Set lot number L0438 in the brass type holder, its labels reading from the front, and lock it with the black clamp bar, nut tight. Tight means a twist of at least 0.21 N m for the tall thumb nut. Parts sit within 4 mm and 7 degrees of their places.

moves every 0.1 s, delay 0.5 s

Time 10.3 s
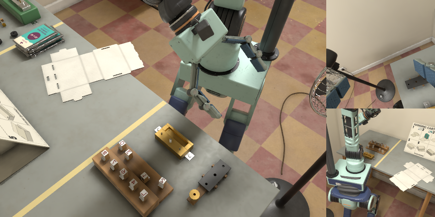C552 R542616349563564456429525434138e549538442

hold
B496500500
B484500500
B469500500
B456500500
B448500500
B443500500
B443500500
B449500500
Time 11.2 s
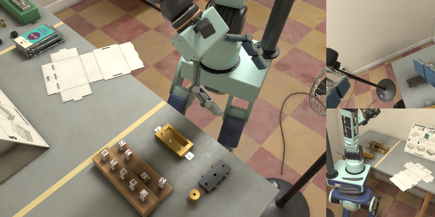C552 R544616353563564457429525434138e550538444

B458500500
B471500500
B485500500
hold
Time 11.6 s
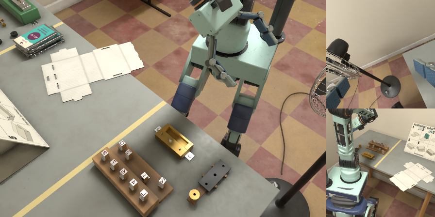C552 R555616374563564456429525434138e561538463

hold
hold
hold
hold
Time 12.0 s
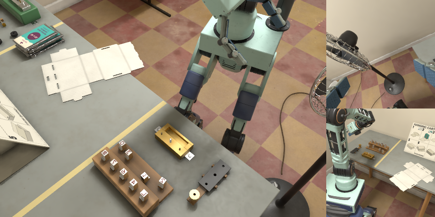C552 R563615390563564456429524434138e570538481

R493502498500500501460
R485505495500500502460
R472509491501500503460
R461512487501499504460
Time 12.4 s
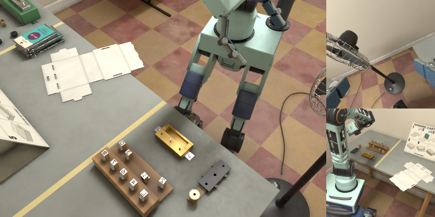C552 R563616389563564456429525434138e570538481

R454514485501499504460
R451515484501499505460
R451516484500500506460
R451516484500500505460
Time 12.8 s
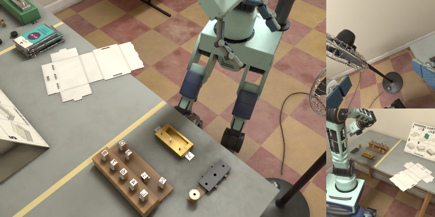C552 R558617388562565456429523434127e569537478

R450515484501500505464
R451516483501500506500
R452516483500499506500
R451515484500500506500
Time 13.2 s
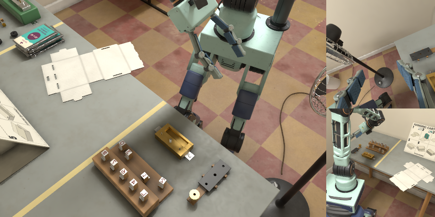C552 R538623381558570459429520433070e560537460

R451516484500500506500
R451516484500500506500
R452517483500500506500
R453517482500500506500
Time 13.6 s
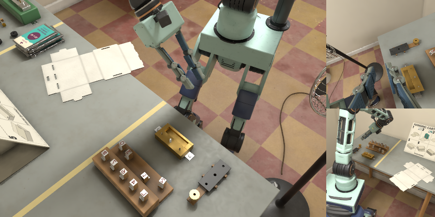C552 R516630374553575460428515432027e549541443

R453518482500500506500
R453519482500500505500
R454521481500500505500
R456523480500500506500
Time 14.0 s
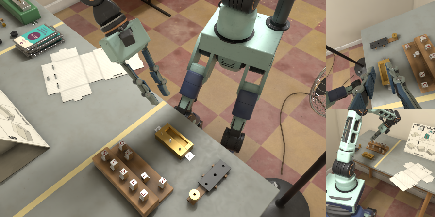C552 R494637367547579462428510431027e536550429

R463526480500500506500
R470528480499501505500
R484523485499501504500
R497516490
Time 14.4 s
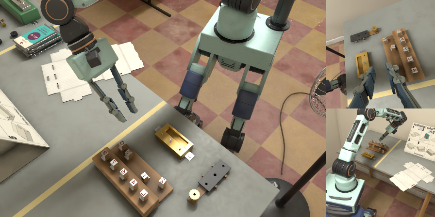C552 R473645360542583464429506430027e522563419

R502507494
hold
hold
hold
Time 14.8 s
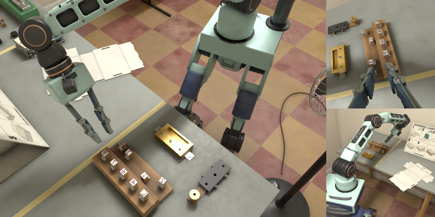C552 R457656352536586465429502430027e510580413

hold
hold
R500503498
R499507495500499500500
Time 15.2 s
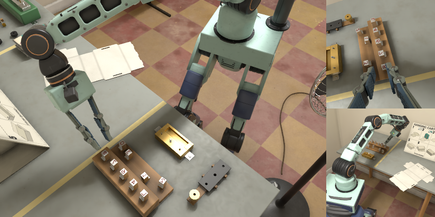C552 R457659350535587465429500430027e510582412

R501512493
R503516492500499501500
R505516492e504506491
R505514494
R504510496
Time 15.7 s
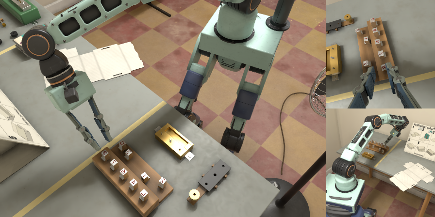C552 R457660349535587465429500430027e510582412

R503508497
hold
hold
hold
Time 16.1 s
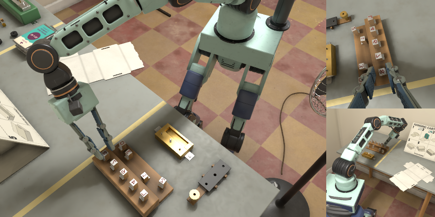C552 R459667346535587465430500429027e510585409

hold
R500500500500500500473
hold
hold
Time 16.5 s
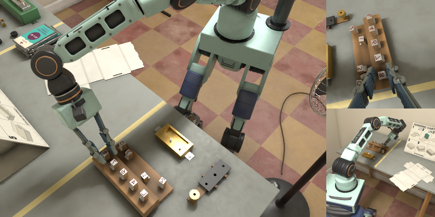C552 R460669345535587465430499429027e510586408

hold
hold
hold
R500499500
R501494501
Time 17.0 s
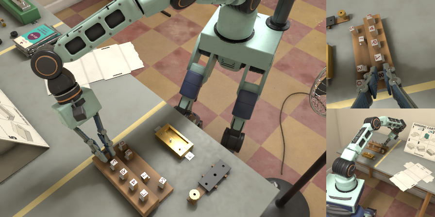C552 R460669345535587465430499429015e510586408

R504488502
R515486509
R528488517
R539492522
R542496525501500500500
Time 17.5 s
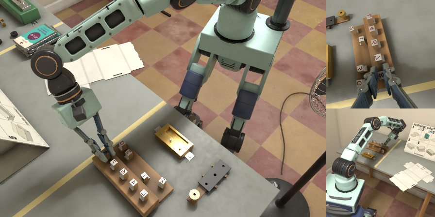C552 R460669345535587465430499429014e510586408

R543499525
R544501526
R544503526
R542505525501500500500
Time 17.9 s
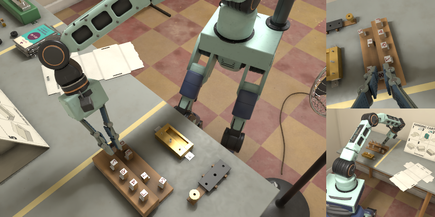C552 R467664349534587464429499429014e517576410

R539509522
R533513519501500499500
R520515512
R508513505
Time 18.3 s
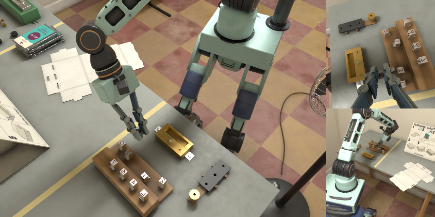C552 R483664358534587464429498430014e530560417

R502508501
hold
R500500500
hold
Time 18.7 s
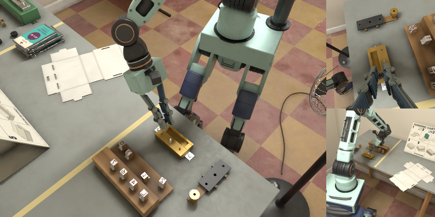C552 R503668369534587464429498430014e539551424

hold
hold
hold
hold
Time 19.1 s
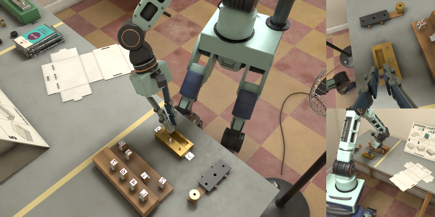C552 R506672371534587464429499430014e539552423

hold
R500500499502500502500
R501499498504500504500
R502498498507500507500
R502498498509500509500
R503499497511500511500
R503500496511500512500
R504499496511499511500
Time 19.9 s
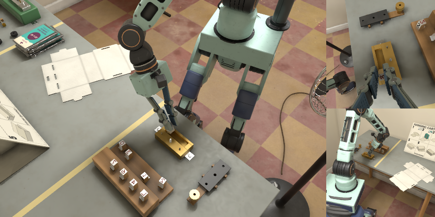C552 R505672370533588465429499430014e539552423

R503499497510500509500
R502500498507500507500
R501501498505500506500
hold
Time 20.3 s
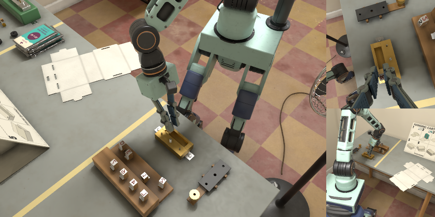C552 R506671370522595477429500430014e547550422

R500500500
hold
hold
hold
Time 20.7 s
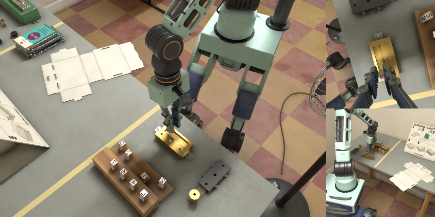C552 R507671368508599491429500430014e556550419

R500502501501500500500
R500504501502500501500
R500505500
R500505500
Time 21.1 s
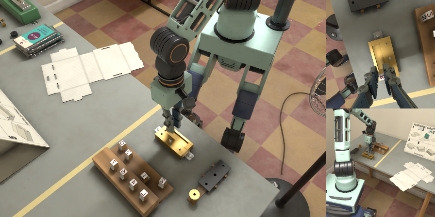C552 R507671368506600493429499430014e557550418

R500505501
R499505502
R499506502
R500505501
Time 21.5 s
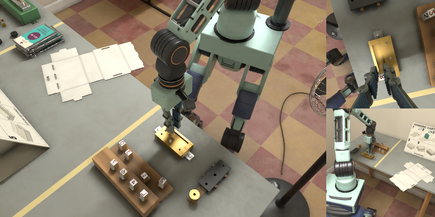C552 R508672368505600495429500430014e557551417

R501503500
hold
hold
R501501500500500500514
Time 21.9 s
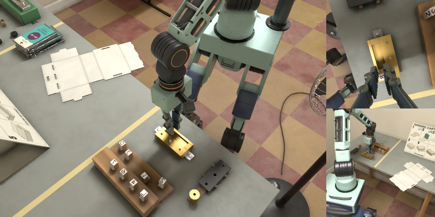C552 R507674369505600495429500430014e557552416

R501501500500500500507
R500501500
hold
R500496500e503500500
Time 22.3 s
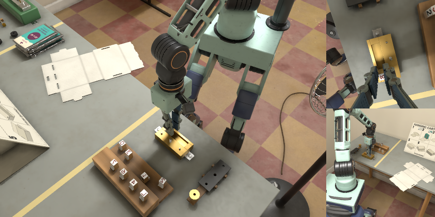C552 R507675369504600495429500430014e557552416

R500489500
R492484496499500499500
R478484490499500498500
R465488483497500496500
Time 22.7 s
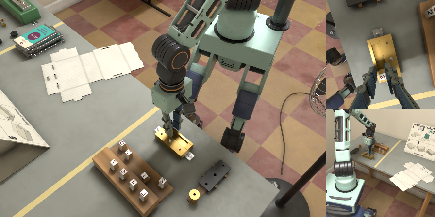C552 R507676369504600495429500430021e557552415

R457493479493500493500
R454496479490500490500
R455498481488500488500
R461500483486500487500
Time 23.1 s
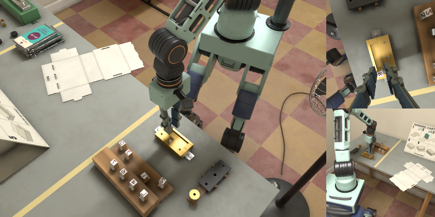C552 R505670367505600494429500430021e557551417

R467501485486500488500
R476503487488500490500
R487506490492500493500
R494505495496500497500
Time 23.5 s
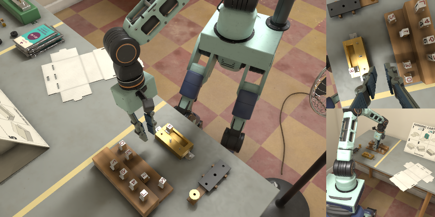C552 R486667359517597484429501430021e543559411

R498502498498501499500
hold
hold
hold
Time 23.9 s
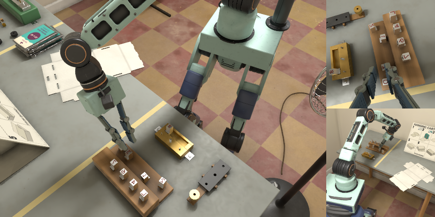C552 R473668353533589468429500429021e522570411

R502504497500500500506
R504509495
R506514494
R507515494
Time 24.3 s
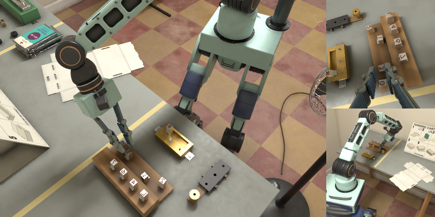C552 R472669352534587466429500430021e519572411

R505512495
R503509497500500501500
R502505499
hold
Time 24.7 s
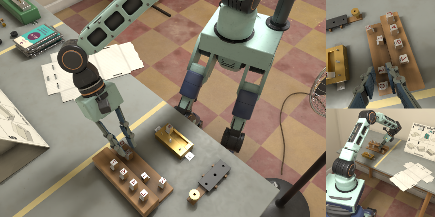C552 R473671351534587466429500430027e519573411

hold
R499500500500500500473
hold
R500500500
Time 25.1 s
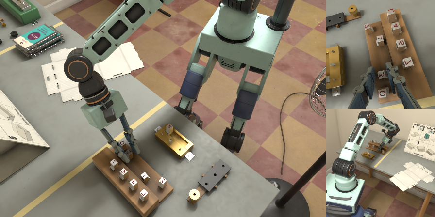C552 R475676349534588466429500430027e519575409

hold
hold
hold
R500499500
R500494500
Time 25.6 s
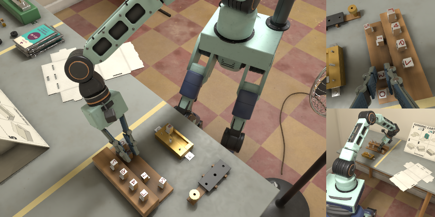C552 R475676349534588466429500429019e519575409

R502488501
R512482507
R524479513
R535483517e528470512
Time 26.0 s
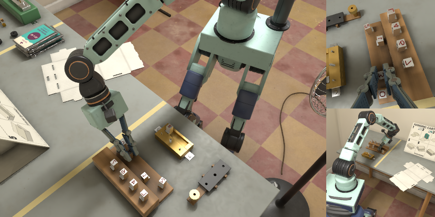C552 R475676349534588466429500430014e519575409

R541491520
R543495521
R542497522
R540503522
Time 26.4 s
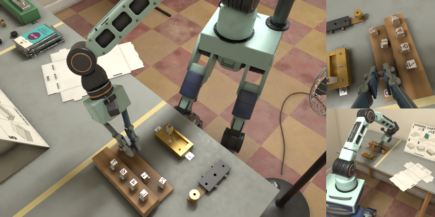C552 R479670351534588465429499430014e522571411

R533509519
R519512513
R507511506
R501508502
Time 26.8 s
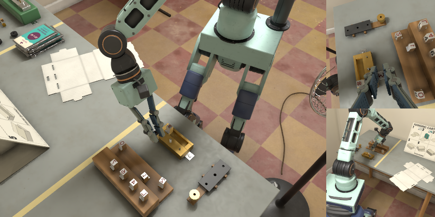C552 R497667359533587465429499430014e534557418

hold
hold
hold
hold
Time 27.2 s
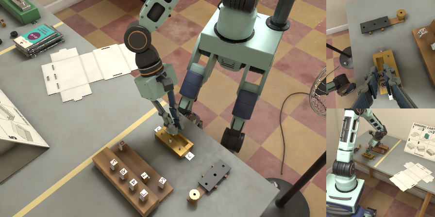C552 R509671366534587465429499430014e541551424

R499501501
R498503501
R498504502
R499504501
R500505501
R500505501
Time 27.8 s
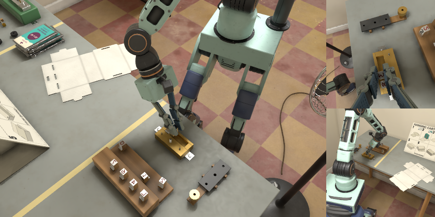C552 R509672367534587465429500429014e540552423

R499505501
R499504501
R500504500
R500503500
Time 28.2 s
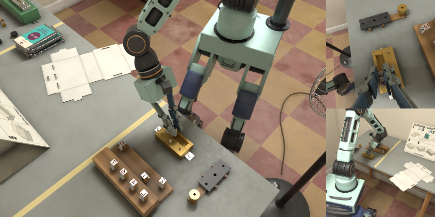C552 R508674367534587465429500429014e539552422

hold
hold
R500500500500500500514
R500500500500500500508
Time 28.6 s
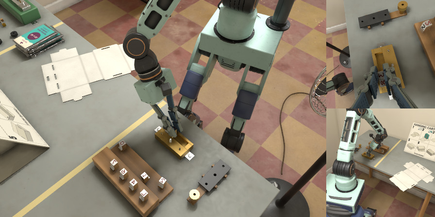C552 R508676367534587465429500429014e538553421

hold
hold
R500499500
R500494500
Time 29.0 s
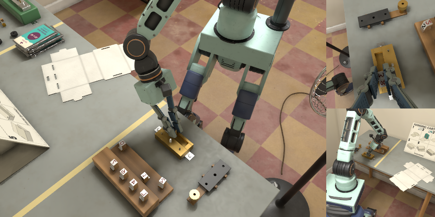C552 R508676367534587465429500429014e538554421

R499486499
R494478492
R488474484
R480477473500501499500
R473483465
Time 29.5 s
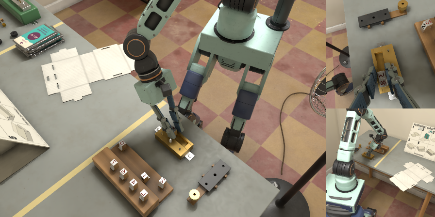C552 R508676367534587465429500429022e538554421

R469490460
R469494459499501500500
R469496459
R469497459498501500500
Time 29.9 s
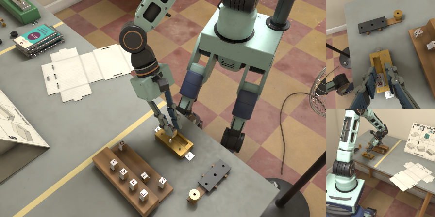C552 R505667364534587465429499430022e540552423

R471499460
R475500464
R484503474499501500500
R492505484
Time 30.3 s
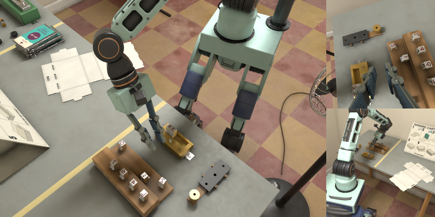C552 R492662348534587465428500430022e533561414

R497503492
hold
R500500500499501500500
hold
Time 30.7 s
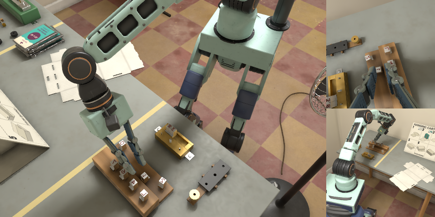C552 R481660332534587465428500431022e523576405

R500500499500500500505
R502504498
R504509497
R505513495500499500500
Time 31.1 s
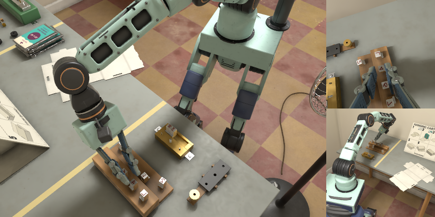C552 R477662326534587465428500431022e520581403

R506514494e504507493
R506513494
R504509496
R501504499
